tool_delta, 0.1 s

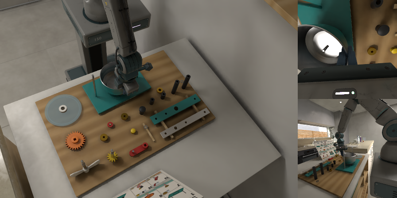R -9 863 524, -6 99 9, 52 11 -85, 4. Base. Camera 954, 9 87 49, 99 -11 0

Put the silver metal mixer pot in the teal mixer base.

R501499504502499500496 B500500500
